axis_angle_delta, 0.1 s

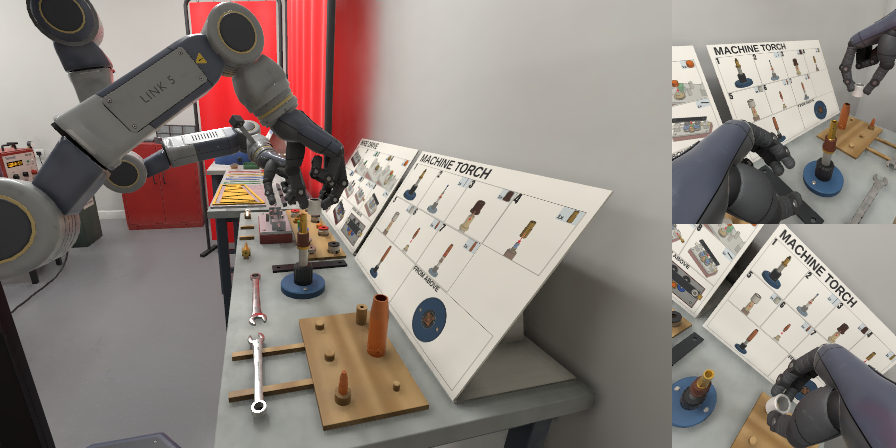R 515 -122 205, 0 0 -100, 99 11 0, 14, tips 16 32 125, 24 60 126, 6 63 125, -10 43 56, -22 42 51. L 479 111 151, -12 -66 -74, -90 39 -20, 25, tips 15 -27 124, 23 -67 126, 6 -67 126, -10 -40 66, -21 -40 59. Base. Camera 432 -605 328, 23 92 -32, 97 -23 4

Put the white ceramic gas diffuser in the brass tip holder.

right position: -0.1 3.0 0.1; rotation: 0.00 0.01 1.00 5.0; gripper: 0.0; thumb: 0.1 1.1 -0.3; index: -0.1 -0.7 -0.2; middle: 0.0 -0.6 -0.3; ring: 0.0 -0.1 0.0; little: 0.0 0.0 0.0
left thumb: 0.0 0.1 0.0; ring: 0.0 0.0 0.0; little: 0.0 0.0 0.0
base: 0.0 0.0 0.0
